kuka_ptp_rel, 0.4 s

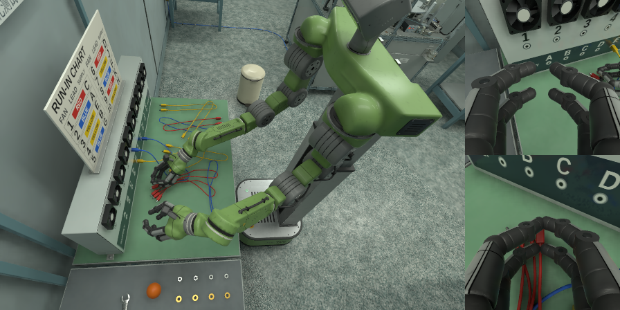R joints -28 -5 61 37 18 -42 93, 659 129 45, 70 45 -55, 54 -84 0, 0, tips 18 -3 146, 18 5 148, -18 4 145, -18 -11 146. L joints 33 -17 86 49 71 -95 74, 620 348 216, 78 -28 -56, -34 -94 0, 15, tips 18 16 146, 18 -16 147, -18 -16 147, -18 16 146. Torso joints 698. Base. Camera 473 593 941, -13 -55 -82, -99 7 11

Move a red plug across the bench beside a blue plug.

R: PTP_REL {A1 -5.83, A2 -12.59, A3 8.47, A4 7.83, A5 -15.99, A6 -5.59, A7 22.69}
L: PTP_REL {A1 -0.05, A2 0.21, A3 -0.16, A4 -0.16, A5 -0.07, A6 0.09, A7 -0.05}
L: GRIP(15.4)
